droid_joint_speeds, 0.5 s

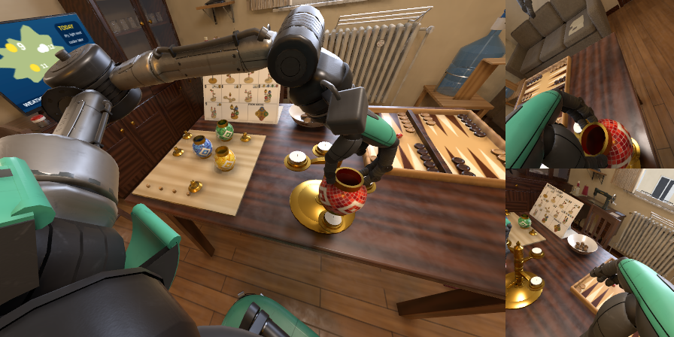R joints 83 64 -39 96 112 -80 -3, 512 -229 346, -10 37 -92, 73 66 19, 96, tips 15 -12 123, 21 106 124, 4 106 125, -13 107 122, -28 104 102. L joints 118 56 -90 131 94 -60 25, 397 43 235, -3 -1 -100, -58 81 1, 41, tips 15 -16 124, 24 -71 126, 6 -72 125, -10 -43 56, -22 -42 51. Torso joints 189. Base. Head 35 37. Camera 155 50 475, 52 46 -72, 57 -81 -11

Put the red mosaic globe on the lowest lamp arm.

[-0.01, 0.00, 0.00, -0.01, 0.00, 0.00, -0.01, 0.00, 0.000, 0.000, 0.000, 0.000, 0.000, 0.000, 0.000, 0.000, 0.000, 0.000, 0.000, 0.000, 0.000, 0.000, 0.000, -0.17, -0.04, -0.15, 0.00, -0.29, 0.15, 0.07, 0.73, 0.000, 0.000, 0.000, 0.000, 0.000, 0.000, 0.000, 0.000, 0.000, 0.000, 0.000, 0.000, 0.000, 0.000, 0.000, 0.001, 0.000, 0.000, 0.000, 0.00, 0.00]
